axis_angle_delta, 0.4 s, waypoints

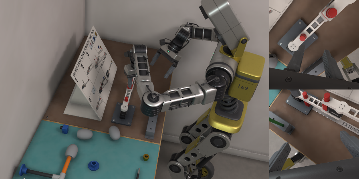R 347 38 1026, 29 48 -83, 84 -55 -3, 108. L 421 188 1009, 1 -2 -100, -70 -71 0, 39. Base. Camera 28 1473 2219, 21 -70 -68, -92 -38 10

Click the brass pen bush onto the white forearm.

right position: 0.0 0.0 0.0
left position: -4.0 6.2 -0.3; rotation: -0.11 -0.08 -0.99 4.3
